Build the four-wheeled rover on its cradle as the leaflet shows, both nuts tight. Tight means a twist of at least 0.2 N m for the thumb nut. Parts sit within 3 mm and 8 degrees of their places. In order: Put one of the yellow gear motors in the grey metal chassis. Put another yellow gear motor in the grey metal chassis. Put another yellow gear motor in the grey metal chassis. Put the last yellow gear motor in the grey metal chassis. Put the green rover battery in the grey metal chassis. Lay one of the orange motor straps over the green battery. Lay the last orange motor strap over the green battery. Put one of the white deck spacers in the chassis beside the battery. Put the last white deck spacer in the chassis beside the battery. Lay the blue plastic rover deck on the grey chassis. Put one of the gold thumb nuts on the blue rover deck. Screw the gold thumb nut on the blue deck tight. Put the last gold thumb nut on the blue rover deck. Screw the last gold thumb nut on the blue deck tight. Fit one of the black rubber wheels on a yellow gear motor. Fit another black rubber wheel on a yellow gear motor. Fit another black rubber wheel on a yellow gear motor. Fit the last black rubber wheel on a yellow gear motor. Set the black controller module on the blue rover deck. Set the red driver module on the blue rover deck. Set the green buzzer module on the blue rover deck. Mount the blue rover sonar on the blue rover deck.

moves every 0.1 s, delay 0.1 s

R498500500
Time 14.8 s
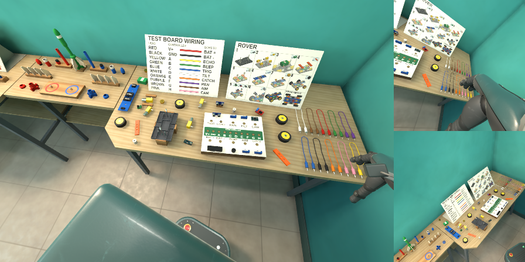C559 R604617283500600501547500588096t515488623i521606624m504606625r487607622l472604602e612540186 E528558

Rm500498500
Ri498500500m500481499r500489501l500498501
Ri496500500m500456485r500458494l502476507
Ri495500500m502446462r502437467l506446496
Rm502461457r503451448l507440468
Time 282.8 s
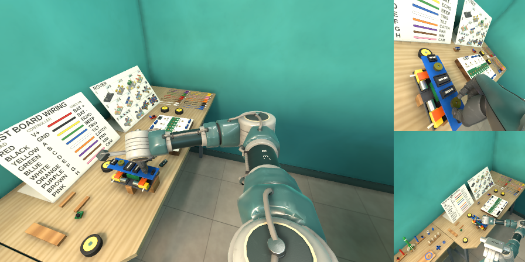C537 R447628360500600500483500598009t514530624i515564625m506545563r490543556l478542551e534575344 E447537

R499499498501549499500e455510501
R499499498501530499500
hold
Rt506519494
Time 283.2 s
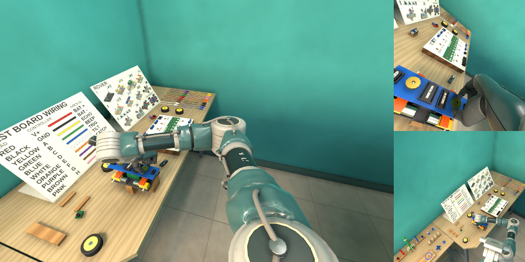C537 R447628360500600500545500589009t513530624i515564625m506545563r490543556l478542551e518578345 E447537

hold
Rt504514496i502486496
Rt501504499i501496499
R500498498500495500500t499500500i500501500
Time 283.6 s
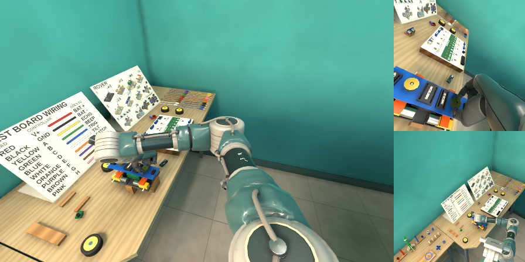C537 R447628360500600500546499589010t514530624i515564625m506545563r490543556l478542551e517579345 E447537

R500496499500474500500t499499500i500501500
R499494500499452500500t500498500i500501500
R500495499499443500500t500497500i500501500
R501498499500441500500t500495500i500504500m500500502r500499502l500499501
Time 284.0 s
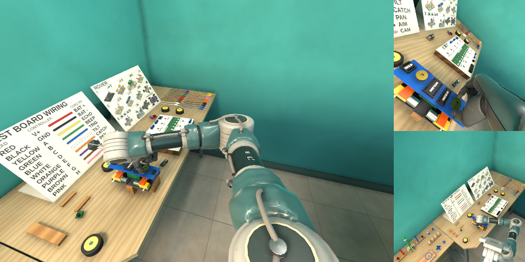C537 R447627360501600500511500599013t514528624i515567626m506545563r490543556l478542551e527576345 E447537

R501500499500443501500t501496500i500503500m500499506r500498504l501498503e549482491
R501499499500446501500m500498507r500499503l501498505
R500498499500451501500m500499507r500499506
R500499500499457501500m500500505
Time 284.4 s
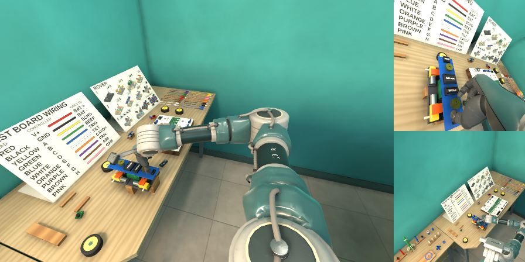C537 R446627360501600500434501575018t514523624i515570626m506543568r490541559l479540554e545570342 E447537

R500499500499460501500m500500502r500499505l500500502
R500499500500461501500m500501502r500500502
R500499499500462501500r500500502l500500502
R499499499499462501500
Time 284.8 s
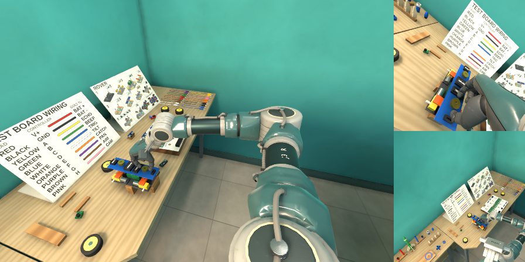C537 R446627360501600501403501524018t515523624i515570626m506543573r490540565l478539557e550568340 E447537

R499499499499459500500l501500502
R500499498500456500500
R500500498500453500500
R500500498500448500500e456510509
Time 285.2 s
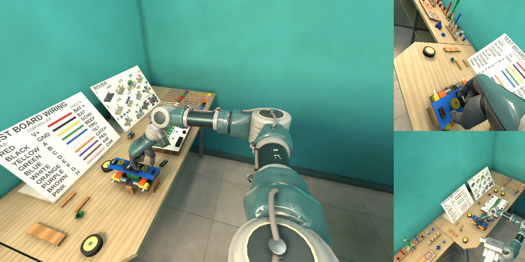C537 R446627360501600500406501465019t515523624i515571626m506544574r490540566l479539559e543571342 E447537

R499499498500443500500
R499499498500441500500
R500499498500440499500e439501502
R501499498500440499500
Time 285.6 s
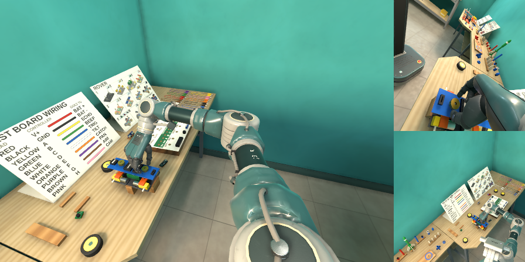C537 R446627360499600501461500408019t515523624i515571626m506544574r490540566l479539560e523575345 E447537

R501499499500448499500
R501504499500470498500
R501506499501490498500
R502505499
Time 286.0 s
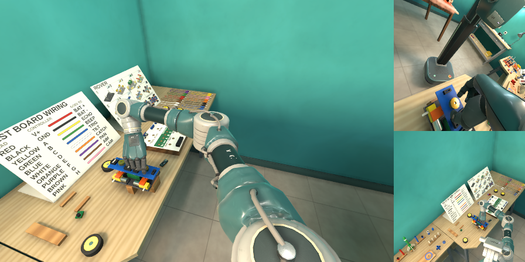C537 R446628360499600499529499404019t515523624i515571626m506544574r490540566l479539560e506574344 E447537

hold
hold
hold
hold
Rt500503500i500495500
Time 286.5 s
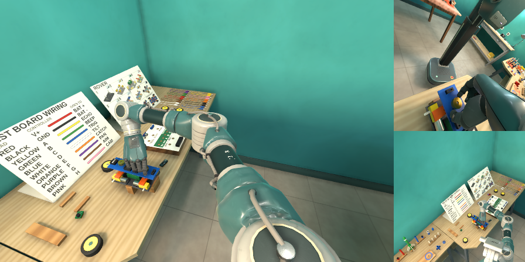C537 R446629360500600500530500405019t515523624i515571626m506544574r490540566l479539560e505575344 E447537

Rt500509500i500494500
R500498499t500505500i500494500
Rt500504500i500494500
Rt501509498i502488497r500500499l500500499
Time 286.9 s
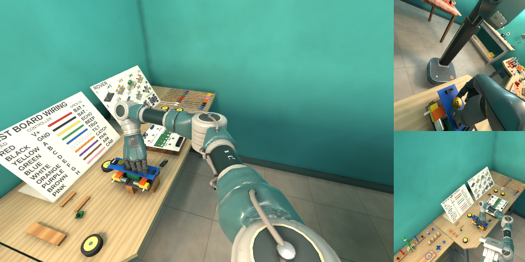C537 R446629360500600500530500405012t515528625i515566626m506544574r490540566l479539560e505575344 E447537

Rt502524491i504474489m500500497r500500497l500500498
Rt504535484i507464482l501500497
Ri507467484m500500497r500500497
Rt504535483i507466482m500500497r500500497l501501497
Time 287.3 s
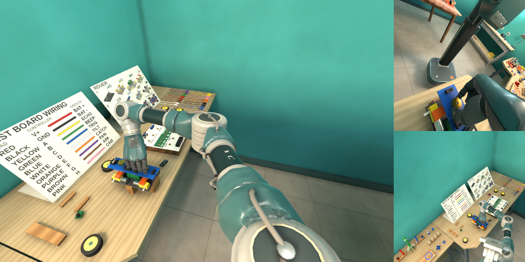C537 R446629360500600500530500405009t515530624i515563625m507544571r490540563l479539557e505575344 E447537

Rt504534484i507466483m500500497r500500497
Rt504533486i507467484m500500497r500500497l500500498
Rt504531487i506469485m500500497r500501497l500500498
R500499498501502500500t504530487i506470486m500500497l500500498
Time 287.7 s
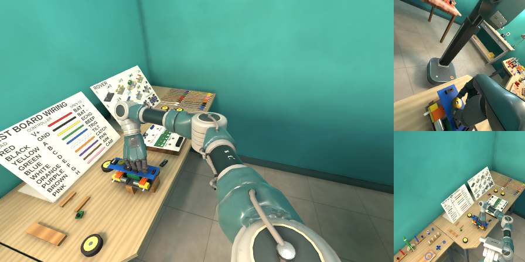C537 R446629360500600500530500405009t515530624i515563625m507544568r490540560l479540554e505575344 E447537

R500499498501507500500t503528488i505472487m500500497r500501497l500501498
R501499498500511500500t503527489i505473488m500500497
R501499499500513500500m500501498r500501498l500501499e509497501
R501499499500513500500t504529488i503472487l500501499
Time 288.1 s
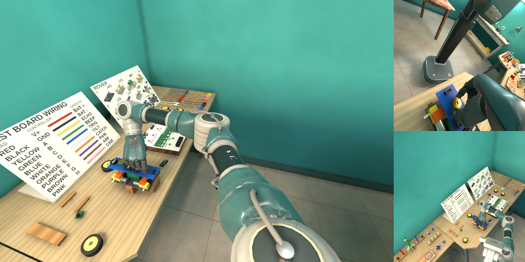C537 R446629360501600500519500402009t514529624i517563625m507544564r490541557l478541552e507575344 E447537

R500499499500514501500t505530488i504472487r500501499
R500499498500514501500
R501498498501513500500t507533486i504469485r499501500
R500499498500513500500t506532486i506470486
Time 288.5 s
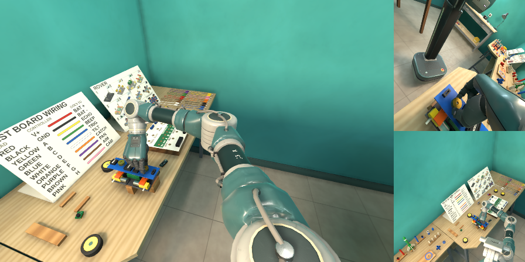C537 R446629360500600500498500400010t514530624i515563625m507545563r490542556l478542551e512575345 E447537

R500499499500514500500
R501498499500514500500
R501499499501513500500
R500499498501513501500
